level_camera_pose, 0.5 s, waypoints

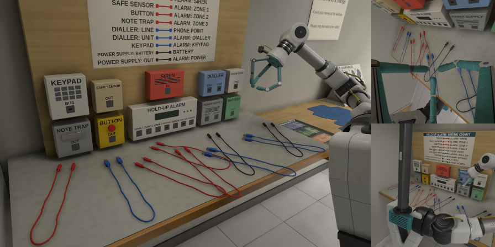R 277 262 1007, -59 76 -26, 71 65 28, 25, tips 0 -19 167, 17 10 168, -17 10 168. Base. Camera 495, 2 39 92, 100 -5 0
R569565502441576474571565528025t500500500i500500500m500500500 B500500500

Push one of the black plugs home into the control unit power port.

R554573495464593493530519593026
